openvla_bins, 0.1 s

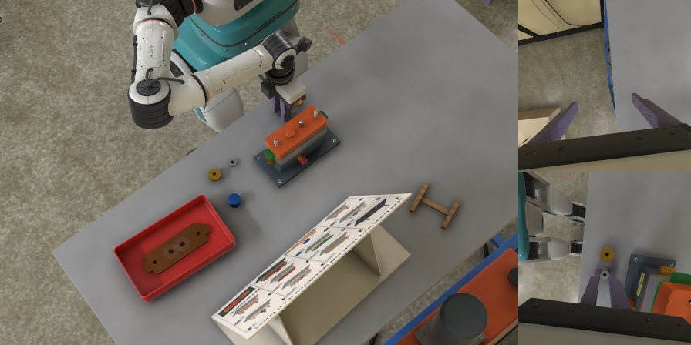R 56 -148 1883, 6 43 90, 61 70 -37, 21. L 595 -454 1854, 6 43 90, -76 61 -25, 128. Base. Camera 2562, -6 -43 -90

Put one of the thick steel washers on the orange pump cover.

128 126 125 128 128 128 0 128 128 128 128 128 128 255 128 128 128
